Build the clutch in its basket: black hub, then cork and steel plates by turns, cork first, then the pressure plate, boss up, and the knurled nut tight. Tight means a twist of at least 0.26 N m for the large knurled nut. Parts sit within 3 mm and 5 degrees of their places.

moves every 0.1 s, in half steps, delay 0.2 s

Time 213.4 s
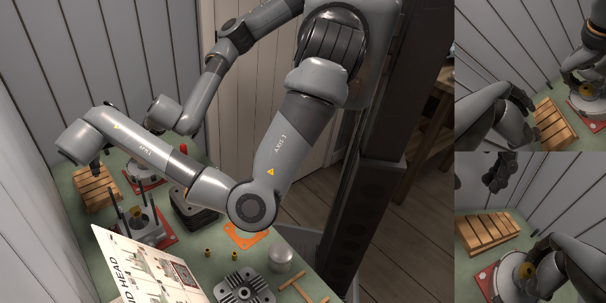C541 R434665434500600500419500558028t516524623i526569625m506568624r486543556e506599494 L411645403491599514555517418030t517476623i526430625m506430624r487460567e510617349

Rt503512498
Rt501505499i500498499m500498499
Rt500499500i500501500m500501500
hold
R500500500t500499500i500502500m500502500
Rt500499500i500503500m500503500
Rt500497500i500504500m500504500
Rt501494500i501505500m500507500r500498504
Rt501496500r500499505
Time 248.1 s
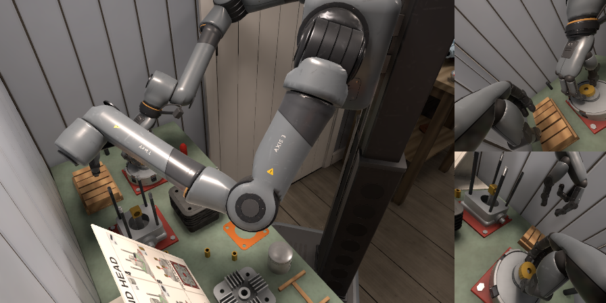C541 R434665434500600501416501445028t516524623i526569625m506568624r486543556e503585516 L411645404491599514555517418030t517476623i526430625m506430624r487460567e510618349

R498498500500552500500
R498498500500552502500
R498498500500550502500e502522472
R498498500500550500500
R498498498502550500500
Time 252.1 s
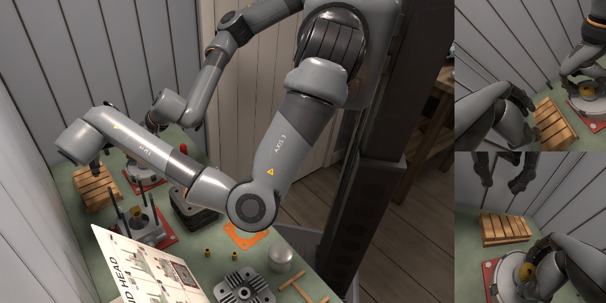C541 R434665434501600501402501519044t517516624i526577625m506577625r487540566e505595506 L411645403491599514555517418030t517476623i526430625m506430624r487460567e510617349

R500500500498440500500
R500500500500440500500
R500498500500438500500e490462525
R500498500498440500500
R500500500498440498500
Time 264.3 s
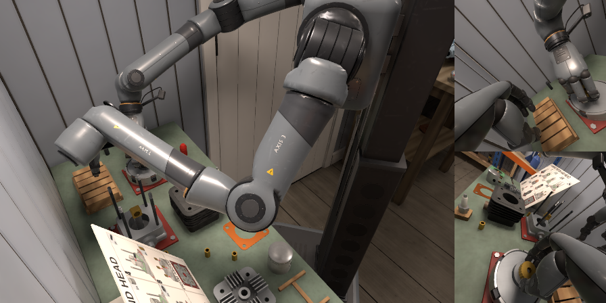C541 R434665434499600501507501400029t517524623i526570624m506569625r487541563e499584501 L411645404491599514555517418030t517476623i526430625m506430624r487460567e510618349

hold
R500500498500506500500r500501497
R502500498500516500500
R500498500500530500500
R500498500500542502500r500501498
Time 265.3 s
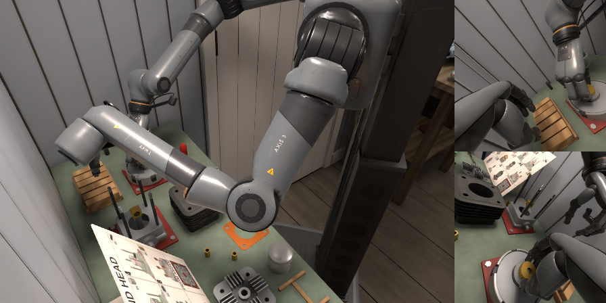C541 R434666434500600502464501407028t516524624i526569624m506568624r486542556e499577510 L411645404491599514555517418030t517476623i526430625m506430624r487460567e510617349

R502500498498548500500
R500500498498550500500
R500500498500552500500t503514497
R500498498500552500500
R498498498500552502500
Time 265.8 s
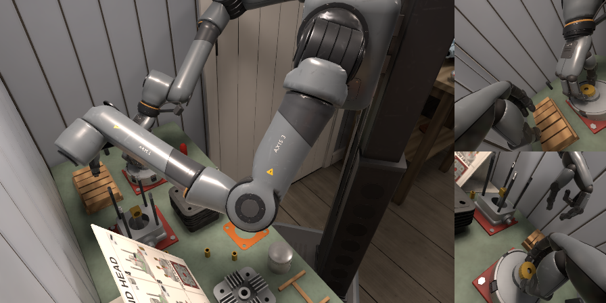C541 R434666434500600501424501435028t516524623i526569624m506568624r486542556e502582517 L411645404491599514555517418030t517476623i526430625m506430624r487460567e510618349

R498498498500552502500
R498498500500552500500e511532483
R498500500500552500500
R498498498500552500500
R498498500500552500500
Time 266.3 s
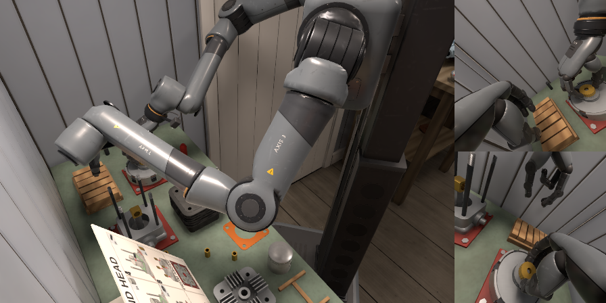C541 R434666434500600500403500477028t516524624i526569624m506568624r486542556e506593514 L411644404491599514555517418030t517476623i526430625m506430624r487460567e510617349

R498500500500552500500t504514497e499518462
R498500500502552500500e493506458
R498498500502552500500
R498498500502552500500e496508452
R498498500502552498500
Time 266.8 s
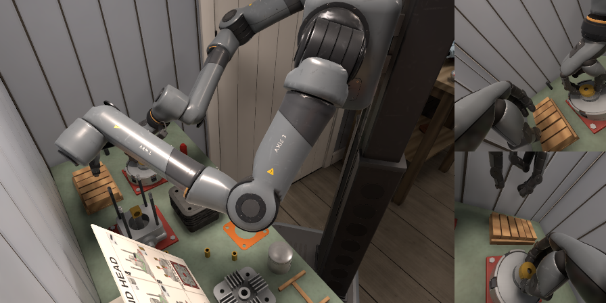C541 R434666434500600500402500519028t516524624i526569624m506568624r486542556e506597506 L411645404491599514555517418030t517476623i526430625m506430624r487460567e510617349

R498498500502546498500
R498498500500538500500
R500498500500526500500
Rt506514497
hold
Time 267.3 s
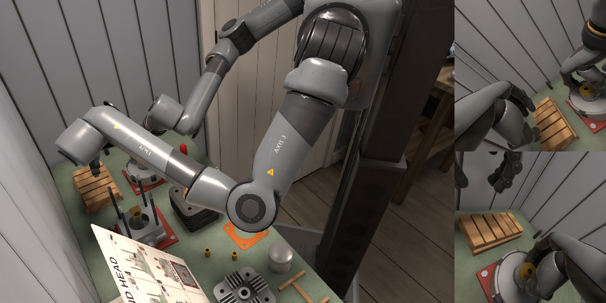C541 R434665434500600499418500557028t515524623i525568624m506569625r486542556e506600494 L411645403491599514555517418030t517476623i526430625m506430624r487460567e510617349

hold
Rt502508499i500498500m500497499
Rt499501500i500499500m500499500
R500500502t499499500i500501500m500501500
Rt500499500i500502500m500501500
Rt500498500i500503500m500502500
Rt500498500i500503500m500503500
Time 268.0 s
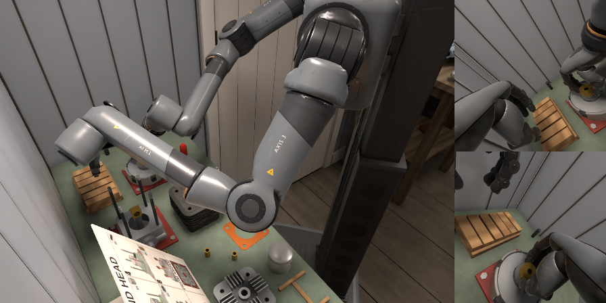C541 R434665434500600500418500558031t516522624i526569625m506570625r486542556e506600493 L411645403491599514555517418030t517476623i526430625m506430624r487460567e510617349

Rt500493500i501506500m500507500r500499503
Rt501495500r500499505
Rr500500506
Rr500499506
Rr500499505
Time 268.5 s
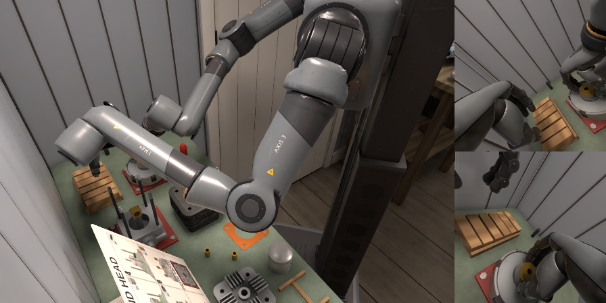C541 R434665434500600500418500558043t516516624i526576625m506577625r487541560e506600493 L411645403491599514555517418030t517476623i526430625m506430624r487460567e510617349

Rr500499504
hold
hold
R500500500500488500500
R500500500500474500500
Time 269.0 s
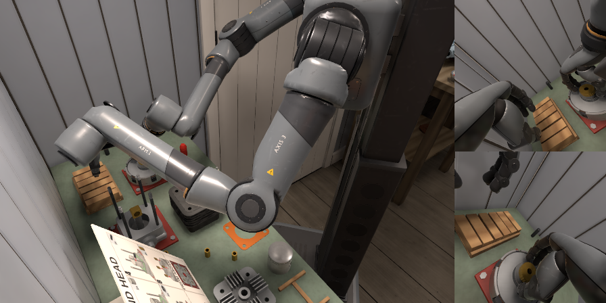C541 R434665434501600500418500558044t516516624i526577625m506578625r487540566e506600493 L411645403491599514555517418030t517476623i526430625m506430624r487460567e510617349

R500498502500458500500e495486544
R500498502500446500500
R500500502500442500500
R500500500500440500500
R500498500500440500500e496474548
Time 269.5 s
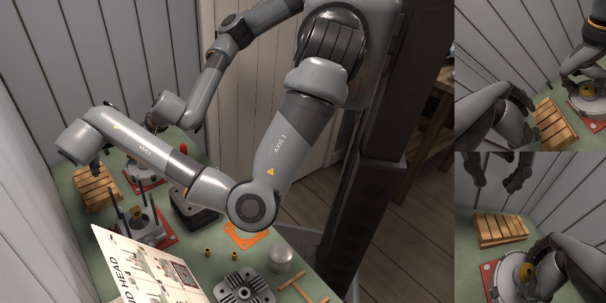C541 R434665434500600501405500532044t517516624i526577625m506578625r487540567e506597501 L411645403491599514555517418030t517476623i526430625m506430624r487460567e510617349

R500498500498440500500
R500500500498440498500
R500500500498442498500
R500498500498442500500e490460523
R500498500500440500500
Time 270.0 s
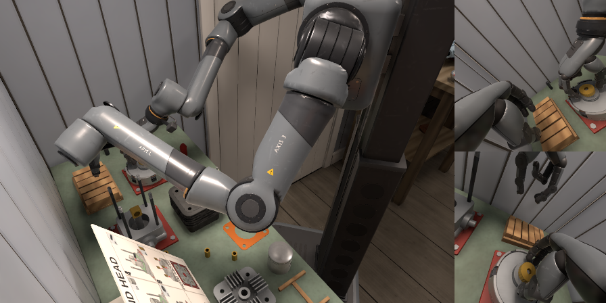C541 R434666434500600501403501476044t517516624i526577625m506578625r487540567e505591513 L411645403491599514555517418030t517476623i526430625m506430624r487460567e510617349

R500500500500440500500
R498500500500442498500
R498498500498454498500
R498496500498468500500
R500498500500482500500e487466483
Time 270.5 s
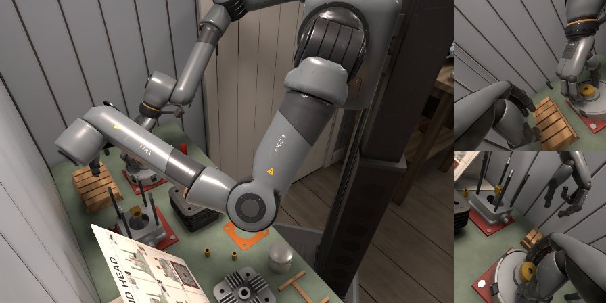C541 R434666434500600501430501429044t517516624i526577625m506578625r487540567e501579515 L411645403491599514555517418030t517476623i526430625m506430624r487460567e510617349

hold
hold
hold
Rt500504500i500497500m500496500
Rt500506500i500495500m500494500
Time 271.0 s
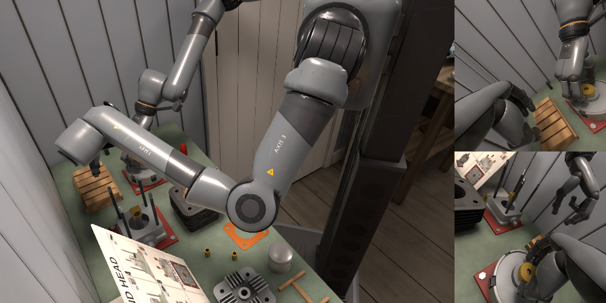C541 R434665434500600501442500419044t517516624i526577625m506578625r487540567e498571512 L411645403491599514555517418030t517476623i526430625m506430624r487460567e510617349

hold
Rt500505500i500495500m500494500
Rt500505500i500495500m500494500
Rt500499500i500495500m500494500
Ri500495500m500494500
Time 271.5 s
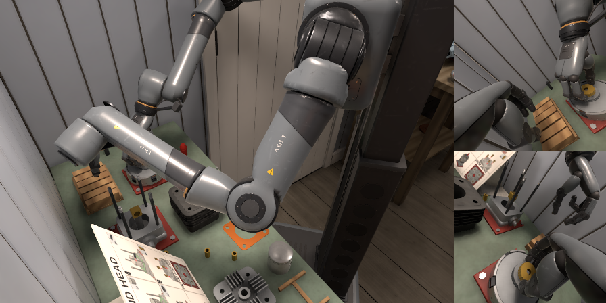C541 R434665434500600501442501419032t517521624i526571625m506570625r487540567e498571512 L411645403491599514555517418030t517476623i526430625m506430624r487460567e510617349

Rt501507498i500498499m500497498
Rt502521495i499493498m500493496r500500498
Rt503531491i499489497m500489495r500500497
Rt503532490i499486496m500487495
Rm500486495r500500497
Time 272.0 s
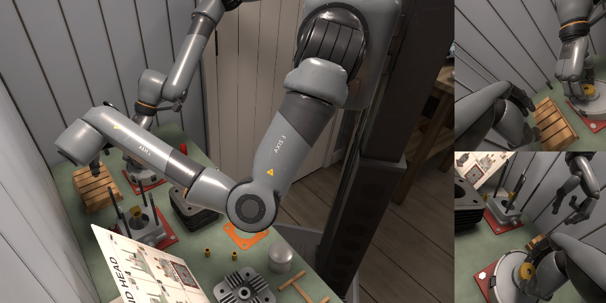C541 R434665434500600501442501419027t516524623i525568624m506566624r487541565e498571512 L411645403491599514555517418030t517476623i526430625m506430624r487460567e510617349

Rr500500497
hold
Rr500500497
hold
R500500500500504500500
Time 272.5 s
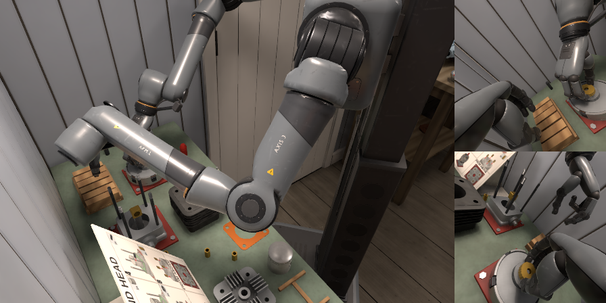C541 R434665434500600501442501419026t516524624i525568624m506566625r487541561e498571512 L411645403491599514555517418030t517476623i526430625m506430624r487460567e510617349

R500500500500510500500m500486494r500501497
R500500500500516500500
R500500500500522500500
R498500500500524500500
R498500500500524500500t506530490r500501499
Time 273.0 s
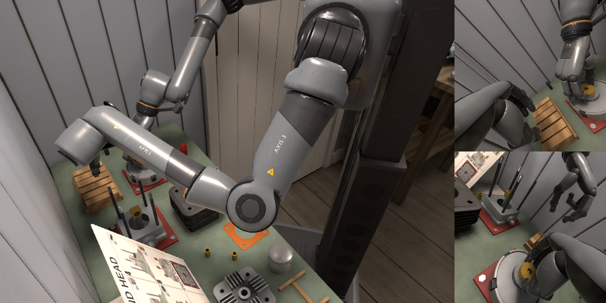C541 R434665434500600501433501426026t514524623i525568624m506567625r487542557e500576515 L411645403491599514555517418030t517476623i526430625m506430624r487460567e510617349

R498498500500524502500
R498498500500524502500
R498500500500524500500
R498500500500522500500
R498500500500518500500t507530490
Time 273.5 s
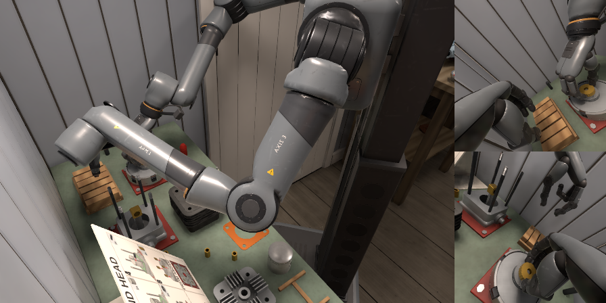C541 R434665434500600501419501442026t514524623i525568624m506567625r486542556e503584516 L411645403491599514555517418030t517476623i526430625m506430624r487460567e510617349

R498500500500514500500
R498498500500508500500
hold
hold
R498500500500506500500
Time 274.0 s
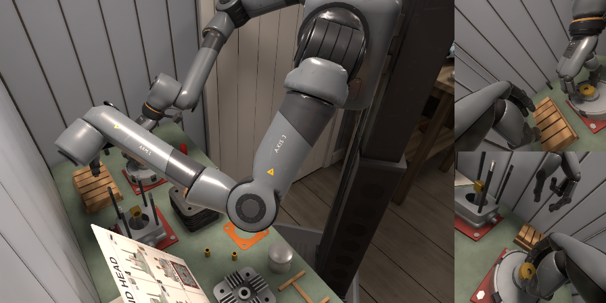C541 R434665434500600501413501450026t515524624i525568624m506567625r486542556e504586516 L411645403491599514555517418030t517476623i526430625m506430624r487460567e510617349

R498500500500512500500t508531490
R500500500500518500500
R500500500500522500500e502508494
R500500500500524500500
R500500500500524500500
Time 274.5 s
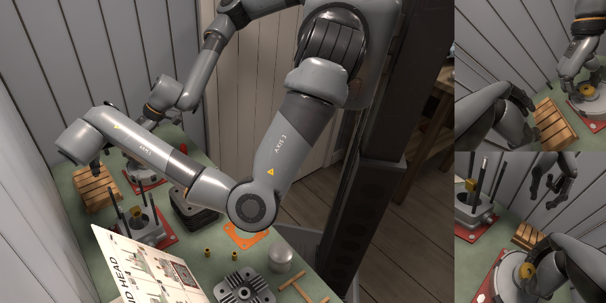C541 R434665434500600501409501459026t516524624i525568624m506567625r486542556e504588516 L411645403491599514555517418030t517476623i526430625m506430624r487460567e510617349

R500500500500524500500
R500500500500524500500
R500500500500524500500
R500500500500524500500
R500498500500520502500
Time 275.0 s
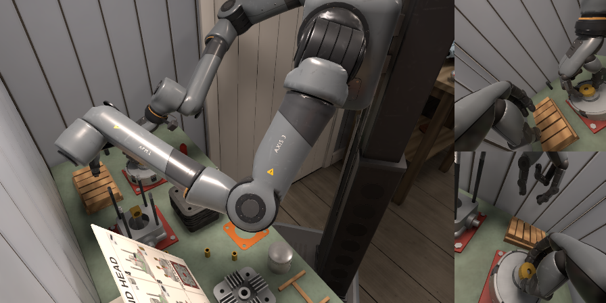C541 R434665434501600500402501479026t515524624i525568624m506567625r486542556e505591513 L411645403491599514555517418030t517476623i526430625m506430624r487460567e510617349

R500498500500514502500
R500500500500508500500
hold
hold
R498498500500506500500
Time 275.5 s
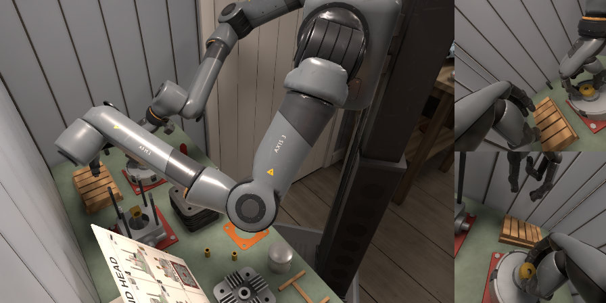C541 R434665434500600500400500492026t515524624i525568624m506567625r486542556e506594511 L411645403491599514555517418030t517476623i526430625m506430624r487460567e510617349

R498498500500512500500t509531489
R500500500500518500500
R500500500500522500500
R500498500500524500500e496504480
R500498500500526500500
R500500500500526500500
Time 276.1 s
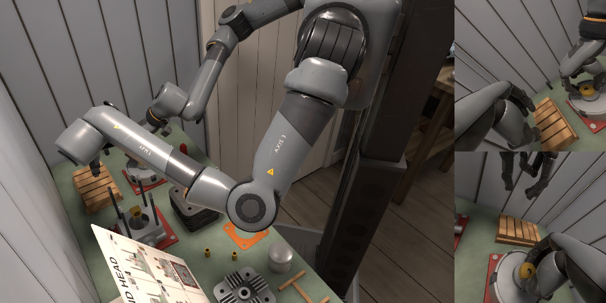C541 R434665434501600500400501505026t516524624i525568624m506567625r486542556e506595508 L411645403491599514555517418030t517476623i526430625m506430624r487460567e510617349

R500500500500526500500
R500500500502524500500
R500500500502524500500
R500500500500526500500
R500498500500526500500
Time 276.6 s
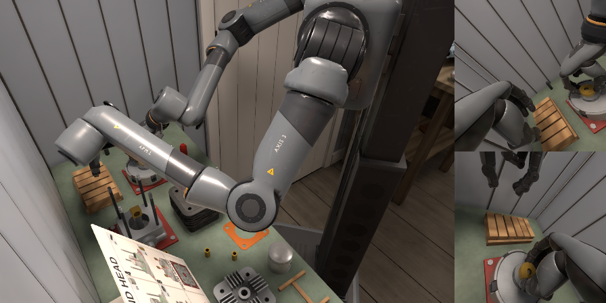C541 R434665434501600500403501524026t515524624i525568624m506567625r486542556e506597504 L411645403491599514555517418030t517476623i526430625m506430624r487460567e510617349

R500498500500524500500
R500500500500524500500e496500476
R500498500500520500500
R500498500500516500500t510531489
hold
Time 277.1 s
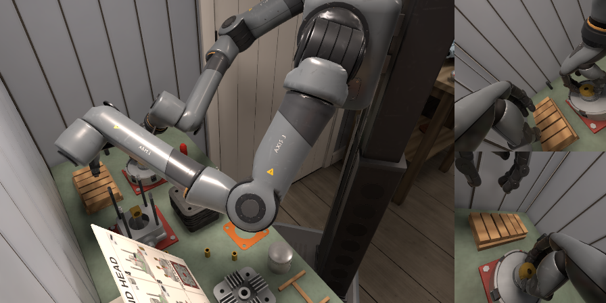C541 R434665434501600500410501544026t515524623i525568624m506567625r486542556e506598498 L411645403491599514555517418030t517476623i526430625m506430624r487460567e510617349

hold
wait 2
R500498502t511531489i499485495
hold
hold
Rt506516496i499493498m500492497
